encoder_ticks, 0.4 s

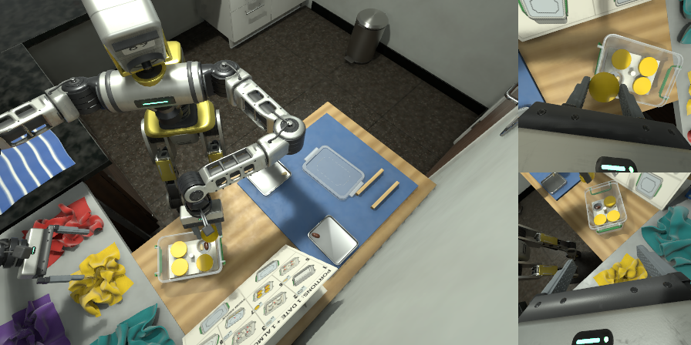R joints 104 54 -104 75 -38 76 -77, 510 -226 199, -1 71 -71, 100 1 0, 110. L joints 95 33 -91 104 -102 86 73, 487 109 137, 30 2 -95, 4 -100 0, 52. Torso joints 394. Base. Camera 725 230 960, -45 6 -89, 15 99 -1
3229,2667,862,2906,1615,2911,1175,110,3133,2428,1009,3229,884,3022,2883,52,394,0,0,2048

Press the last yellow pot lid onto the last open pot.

3229,2667,862,2906,1615,2911,1175,110,3098,2358,993,3178,845,2991,2887,42,394,0,0,2048
